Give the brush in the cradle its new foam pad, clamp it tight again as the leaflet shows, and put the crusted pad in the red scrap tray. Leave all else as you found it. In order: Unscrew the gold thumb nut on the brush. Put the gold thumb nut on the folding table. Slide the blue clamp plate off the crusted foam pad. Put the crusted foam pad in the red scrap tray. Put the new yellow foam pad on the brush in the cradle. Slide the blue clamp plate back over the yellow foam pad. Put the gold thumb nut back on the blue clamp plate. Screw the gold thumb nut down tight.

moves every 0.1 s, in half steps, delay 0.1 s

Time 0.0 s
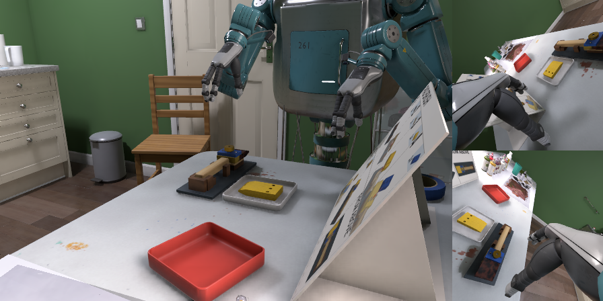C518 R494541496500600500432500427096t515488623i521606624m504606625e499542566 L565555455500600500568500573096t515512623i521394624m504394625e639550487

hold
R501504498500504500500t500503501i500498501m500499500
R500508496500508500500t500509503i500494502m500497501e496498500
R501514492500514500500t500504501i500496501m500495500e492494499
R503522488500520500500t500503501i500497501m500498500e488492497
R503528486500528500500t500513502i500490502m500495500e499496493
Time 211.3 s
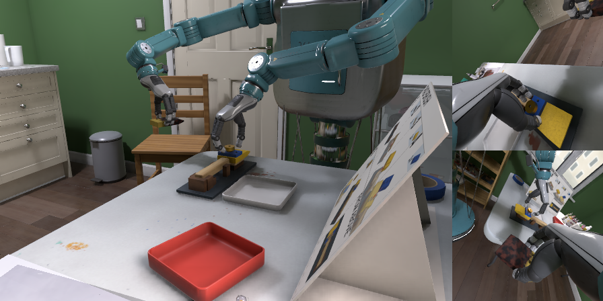C518 R446565527500600500560500420051t515513625i521578626m504578625e460499605 L496574484500600500578500563044t515483624i522423625m504423625e575509459

L500500500500430500500
L498500499499430497500
L497500501499430497500
L499500502500434500500
L500500500500442500500
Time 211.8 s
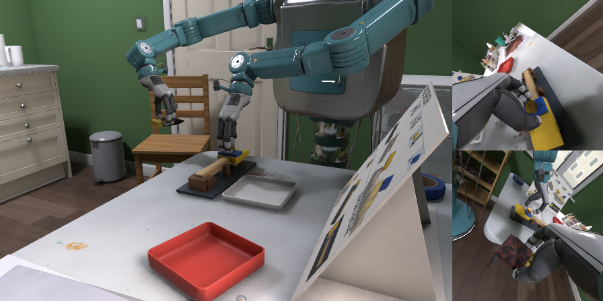C518 R446565527500600500560500420051t515513625i521578626m504578625e460499605 L495574484500600500524500597044t515483624i522423625m504423625e565514474

L501502498498456499500e475496540
L501500498498468499500
L499498497498482499500
L500500500500494500500
hold
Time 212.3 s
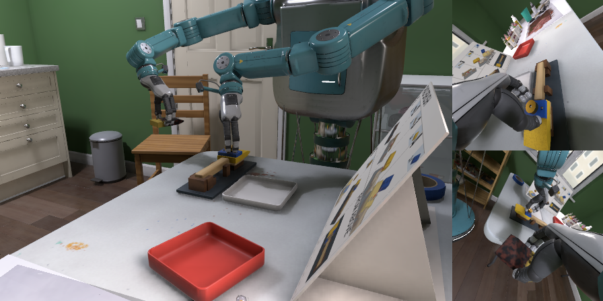C518 R445565527500600500560500420051t515513625i521578626m504578625e460499605 L495574484500600500488500599044t515483624i522423625m504423625e559514483

hold
hold
Lt500496500i500504500m500504500
Lt500490500i500510500m500509500
Lt500489500i500512500m500511500
Lt500496500i500505500m500505500
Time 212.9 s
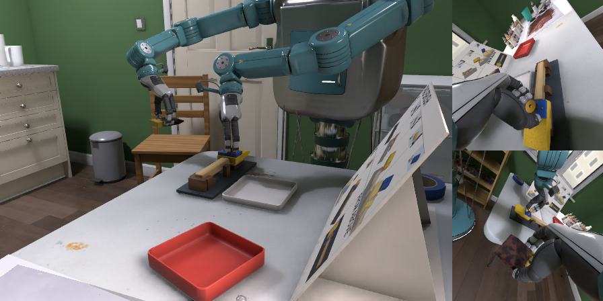C518 R446565527500600500560500420051t515513625i521578626m504578625e460499605 L496574484500600500487500599033t515477624i522429625m504429625e559514483

Lt500494499i499504499
Lt501487497i499508498m500503499
Lt502478494i499514496m500507498
hold
L500500500500504500500t502480493i500515495m500506498
L500500500500510500500i499516495
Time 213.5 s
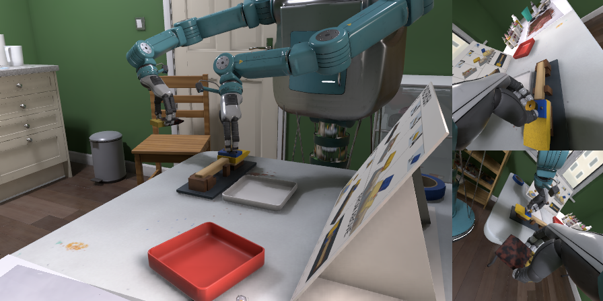C518 R445565527500600500560500420051t515513625i521578626m504578625e460499605 L496574484500600500487500599019t515469623i521434625m504435624e559514483

L500500500500522500500i499516495
L500500500500534500500
L500500500500544500500
L501500498500554500500
L503500499500558500500
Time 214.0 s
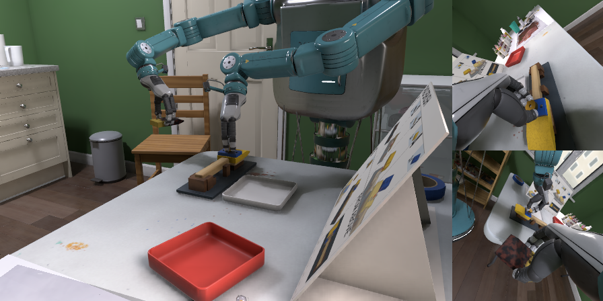C518 R446565527500600500560500420051t515513625i521578626m504578625e460499605 L496574484500600500511500599019t515469623i521434625m504436624e563514477

L503500499500560500500e539502451
L502500501502562501500
L502500501502562501500
L502500501500560500500
L500500500501560498500
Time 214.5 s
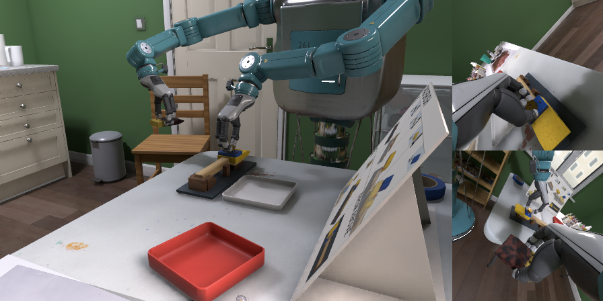C518 R446565527500600500560500420051t515513625i521578626m504578625e460499605 L496574484500600500561500579019t516469623i521434625m504436624e572514464

L501500498501560498500
L501500498500560500500e529476462
L501500498502560501500
L501500498502560501500
L501500498500562500500
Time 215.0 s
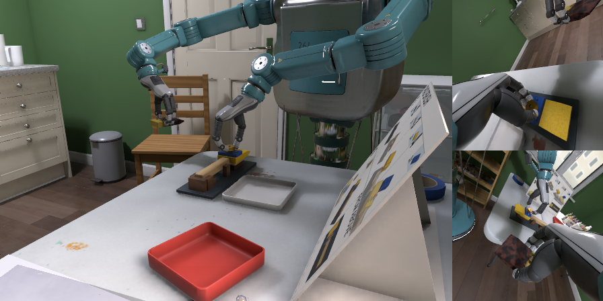C518 R446565527500600500560500420051t515513625i521578626m504578625e460500605 L496574484500600499591500541019t516469623i521434625m504436624e580509455

L500500500500562500500e508462481
L500500500501560498500
L502500501501560498500
L503500499500562500500
L501500498500560500500
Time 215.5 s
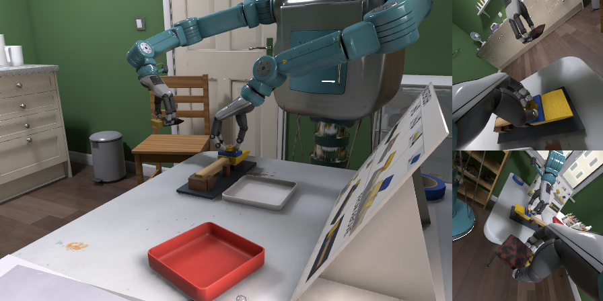C518 R445565527500600500560500420051t515513625i521578626m504578625e460499605 L496574484500600500599500487019t516469623i521434625m504436624e581500451

L501500498500558500500
L501500498500560500500
L501500498500562500500
L501500498500562500500
L500500500500562500500
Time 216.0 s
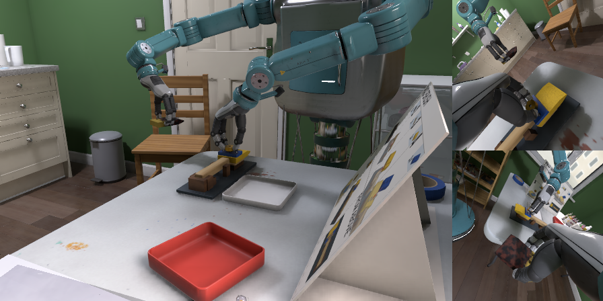C518 R446565527500600500560500420051t515513625i521578626m504578625e460499605 L496574483500600500575500434019t516469623i521434625m504436624e579502453

L501500498500562500500
L501500498500560500500
L501500498498556499500
L501500498498546499500
L501500498498534499500
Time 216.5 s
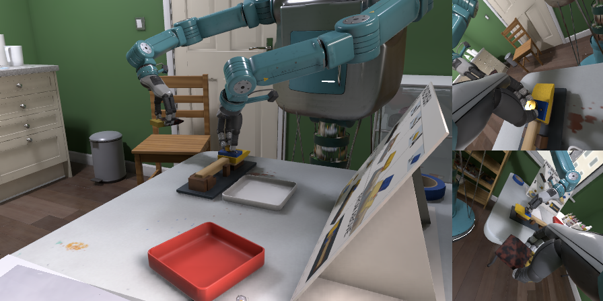C518 R445565527500600500560500420051t515513625i521578626m504578625e460499605 L496574483500600501535501406019t516469623i521434625m504436624e567506465

Rt500520497i500489498m500493499 L501500498498524499500
hold
hold
hold
Lt501487496i500511497m500503499
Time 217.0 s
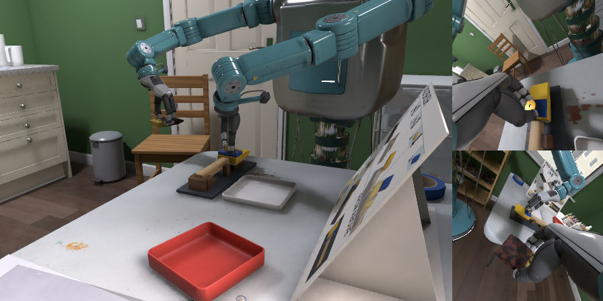C518 R445565527500600500560500420051t514513625i521578625m504579625e460499605 L496574483500600500513500401019t515469623i521434625m504436624e560505474

Lt500497500i500503500m500501500
L500500500500500500500t500501500i500499500m500499500
Lt500501500i500499500m500499500
Lt500502500i500498500m500498500
Lt500502500i500498500m500497500
Lt500508500i500493500m500492500
Lt500511500i500491499m500488500
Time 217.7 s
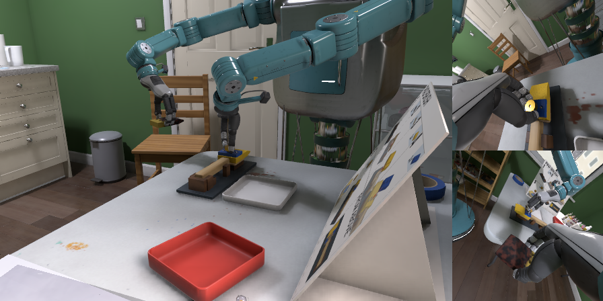C518 R446565527500600500560500420051t514513625i521578625m504579625e460499605 L496574483500600500513500401025t515472624i521431626m504432624e560505474

L500500500i500494500m500492501
Li500497500
hold
Lt500501501
L500500500500498500500
Rt502520497 L500500500500488500500
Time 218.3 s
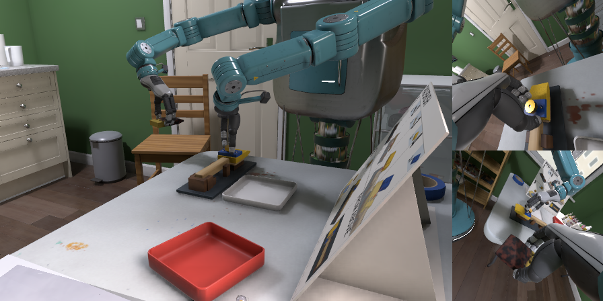C518 R446565527500600500560500420051t514513625i521578625m504579625e460499605 L496574483500600500513500401044t515483624i521423625m504423625e560505474

L498500499500476500500
L499502497500462500500e545500443
L500502500500450500500
L502500501500438500500
L502498501499432502500
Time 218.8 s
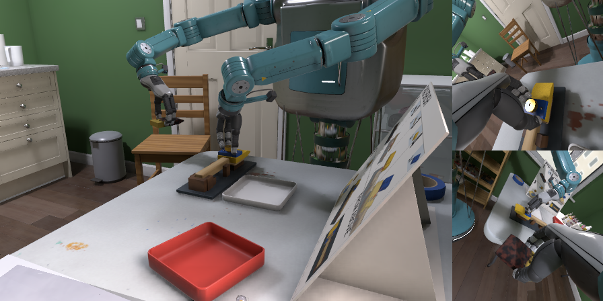C518 R446565527500600500560500420051t515513625i521578625m504579625e460499605 L496574483501600500538499407044t515483625i521423625m504423625e569506463

L502500501499430502500
L501500503502430501500e532466463
L501498503502434501500
L501500503502440501500
L502500505502444501500e502476490
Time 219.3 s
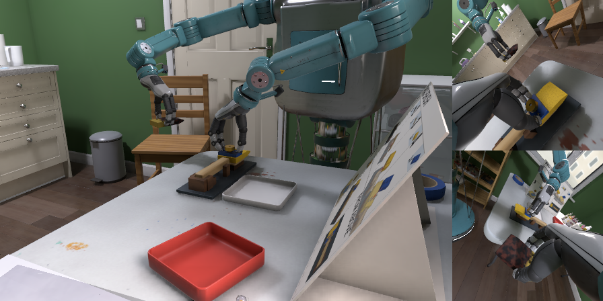C518 R445565527500600500560500420051t515513625i521578625m504579625e460499605 L496574483500600499584499446044t515483625i521423625m504423625e579499452

L500500504502444501500
L499500502502440501500
L498500499500434500500
L496500498500430500500
L496498500499428502500
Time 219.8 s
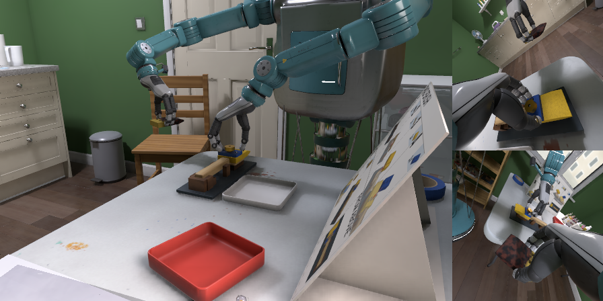C518 R446565527500600500560500420051t515513625i521578625m504579625e460499605 L497574484501600500600499496044t515483625i521423625m504423625e581500451

L497500501499428502500e480532527
L497500501500428500500
L497500501500428500500
L499500502500428500500
L499500502498428499500e461520549
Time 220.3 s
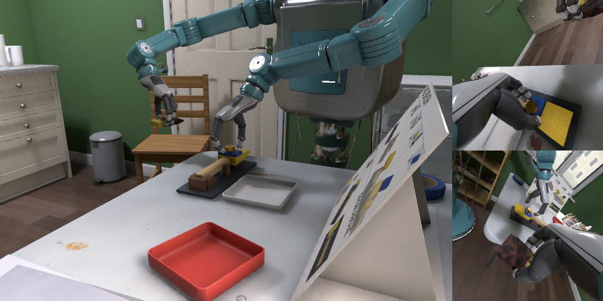C518 R445565527500600500560500420051t515513625i521578625m504579625e460499605 L496574484500600501582500557044t515483625i521423625m504423625e576509458

L497502501498430499500
L497500501498430499500
L499502502500428500500
L498500499500430500500e461506559
L498500499498438499500
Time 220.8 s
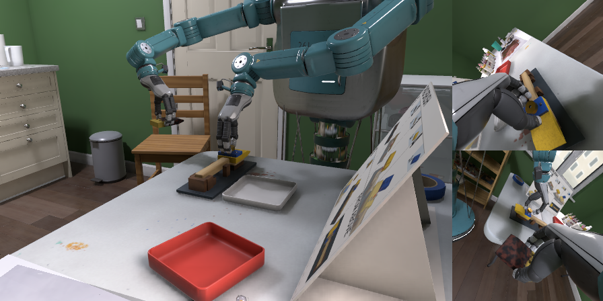C518 R445565527500600500560500420051t515513625i521578625m504579625e460499605 L496574484500600500538500593044t515483625i521423625m504423625e566514472

Rt503519497 L498498499498448499500
L502500501501462498500
L500500500500474500500
hold
hold
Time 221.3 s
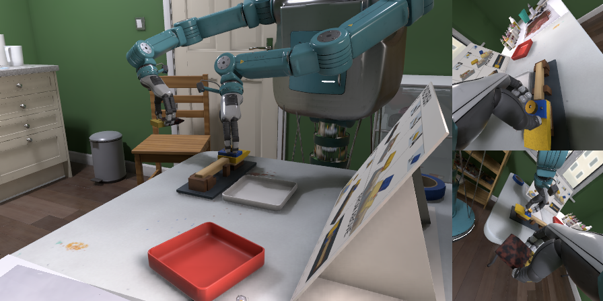C518 R446565527500600500560500420051t516513625i521578625m504578625e460499605 L495574484500600500489500599044t515483625i521423625m504423625e560514483

L500500500500500500500
Rt500519497
Lt500498500i500501500m500501500
Lt500492500i500507500m500507500
Lt500487500i500512500m500512500
Lt500488500i500512500m500512500
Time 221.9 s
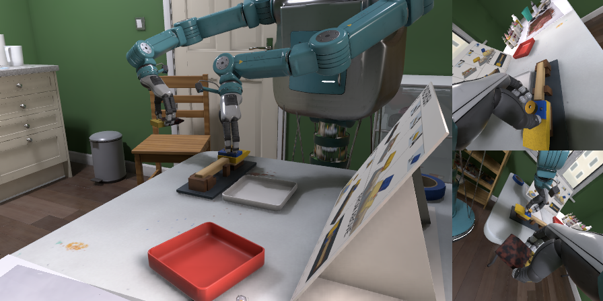C518 R446565527500600500560500420051t516513625i521578625m504578625e460499605 L495574484500600500487500599037t515479625i521427625m504427625e559514484

Lt501495498i500503499m500502499
Lt501486495i500509497m501504498
Lt503475491i499515495m501507497
Lt503472489i499520494m501510497
hold
Lt503473489i499520493
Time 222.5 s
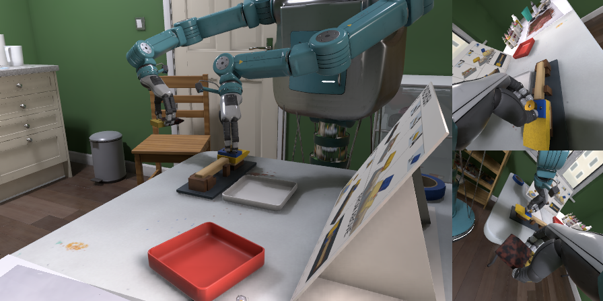C518 R446565527500600500560500420051t516513625i521578625m504578625e460499605 L495574484500600500487500599019t515469623i521434625m504435624e559514484

hold
Rt499519497
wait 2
L500500500500508500500
L502500501500516500500t504474490i500519493
L502500501500524500500
